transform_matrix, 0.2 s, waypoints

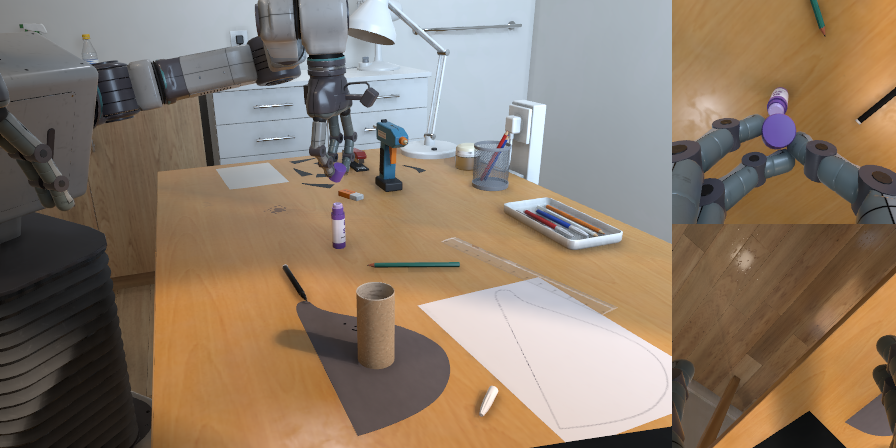R 597 -276 233, 0 0 -100, 0 100 0, 126, tips 0 -75 146, 12 74 147, -12 74 147. L 650 257 150, 0 5 -100, -1 -100 -5, 4, tips 0 11 144, 12 -21 148, -12 1 140. Camera 1086 -519 390, -46 81 -36, 88 48 -3
right matrix: -1.000 -0.002 0.001 0.597 -0.002 1.000 0.002 -0.276 -0.001 0.002 -1.000 0.233; gripper: 0.126; thumb: 0.000 -0.075 0.146; index: 0.012 0.074 0.147; middle: -0.012 0.074 0.147
left matrix: 1.000 -0.014 -0.002 0.650 -0.014 -0.999 0.048 0.257 -0.003 -0.047 -0.999 0.150; gripper: 0.004; thumb: 0.000 0.011 0.144; index: 0.012 -0.021 0.148; middle: -0.012 0.001 0.140

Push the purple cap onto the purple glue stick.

right matrix: -1.000 -0.002 0.000 0.597 -0.002 1.000 0.002 -0.276 0.000 0.002 -1.000 0.233
left matrix: 1.000 -0.007 0.000 0.651 -0.007 -0.998 0.056 0.265 0.000 -0.056 -0.998 0.149; gripper: 0.000; thumb: 0.000 -0.005 0.136; index: 0.012 0.008 0.135; middle: -0.012 0.002 0.139
